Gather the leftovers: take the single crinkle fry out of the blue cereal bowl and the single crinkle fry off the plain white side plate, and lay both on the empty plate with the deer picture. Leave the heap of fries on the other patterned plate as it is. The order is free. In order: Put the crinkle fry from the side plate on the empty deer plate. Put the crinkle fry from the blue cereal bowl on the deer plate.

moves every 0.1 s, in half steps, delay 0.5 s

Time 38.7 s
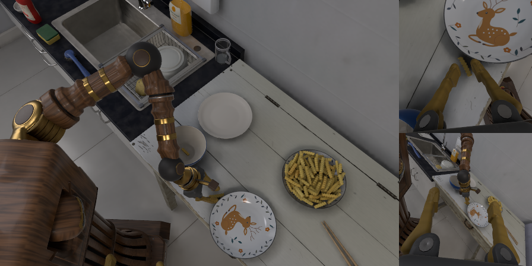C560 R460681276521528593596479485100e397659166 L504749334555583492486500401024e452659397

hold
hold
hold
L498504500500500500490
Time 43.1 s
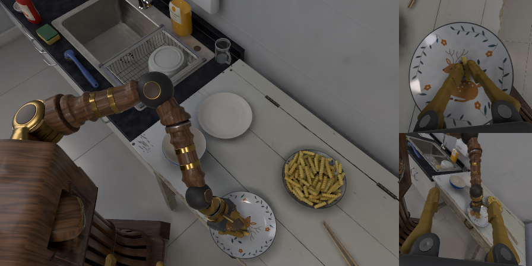C560 R460681276521528593596479484100e397659166 L523750305556579475459500409008e460664375

hold
hold
hold
hold
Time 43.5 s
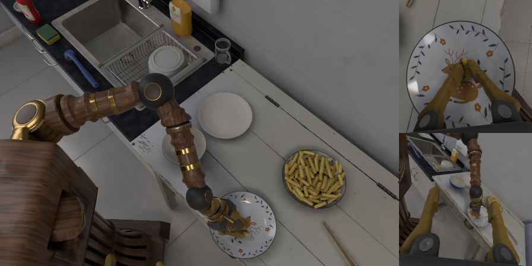C560 R460681276521528593596479485100e397659166 L523751305556579475459500409013e460664375

L487478513500500500507
L477456526
L459436554502502502500
L441432577503506503500
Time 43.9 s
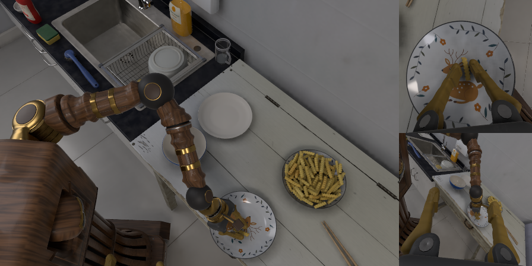C560 R460681276521528593596479485100e397659166 L523751305556579475459500409017e460664375

L428438598503510505500
L419448606503512505500
L416456611503514505500
L415464613506514507500
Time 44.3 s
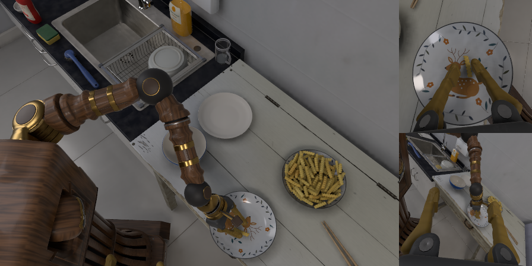C560 R460681276521528594596479485100e397659166 L521745308556579475459500409024e458660380

L415468615506516507500
L413472616506516509500
L414474618506516509500
L412476618504516509500
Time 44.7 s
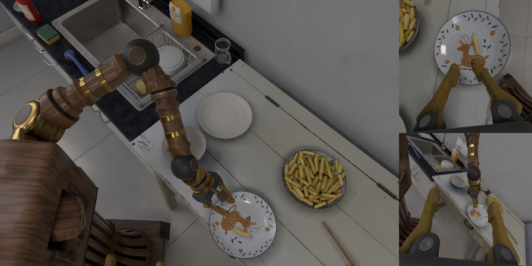C560 R460681276521528594596479485100e397659166 L511736322554580473454501411024e451652393

L412480618504516509500
L412484618504516507500
L410488621506514507500
L407492623506512509500e368644587
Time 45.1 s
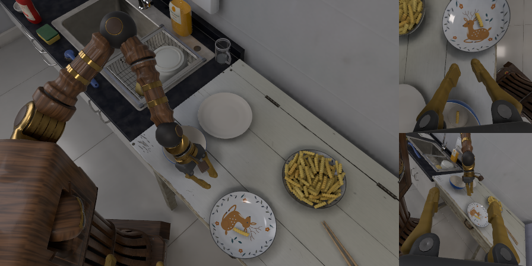C560 R460681276521528594596479485100e397659166 L498731341549582470446501416024e436647411

L415498605504512507500e388702566
L429504584501512506500e417718533
L446514563e451658503
L458522548e474574492
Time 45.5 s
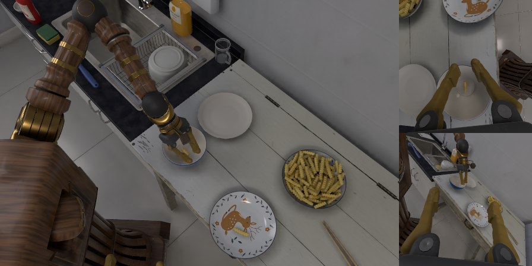C560 R460681276521528594596479485100e397659166 L485727360543584468439501421024e414649428

L470522529
L481514517
hold
L490500502
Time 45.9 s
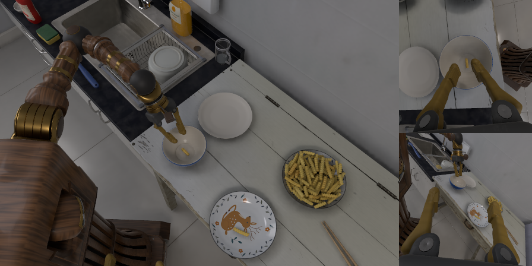C560 R460681276521528593596479485100e397659166 L473727377539585466434501425024e389694440

hold
hold
L506522488500502502500e539398518
L518548478500500502500e565346516
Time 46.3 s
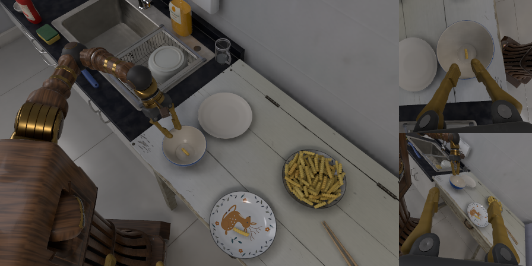C560 R460681276521528593596479485100e397659166 L471730381538586466433500426024e384701439

L530572471e596304507
L534580470500498500500e622292485
L530578471
L524570472
L514556479
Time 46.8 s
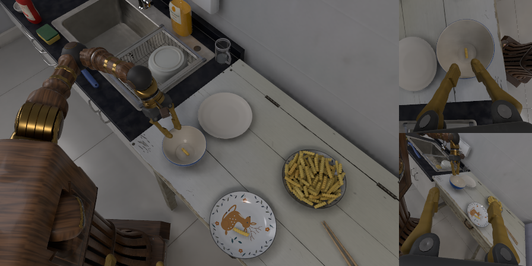C560 R460681276521528593596479484100e397659166 L471731380537587467433500426024e387695440

L507542484
L501524494
hold
hold
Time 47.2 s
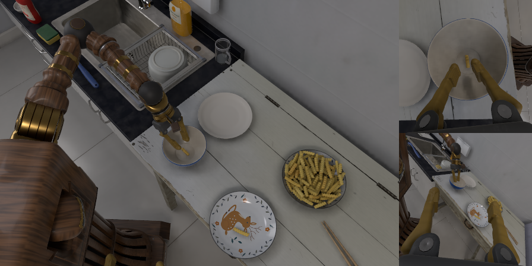C560 R460681276521528593596479484100e397659166 L477743375537587468434500425024e397674440

hold
L494504501500500500490
L494504501500500500490
L494504501500500500490
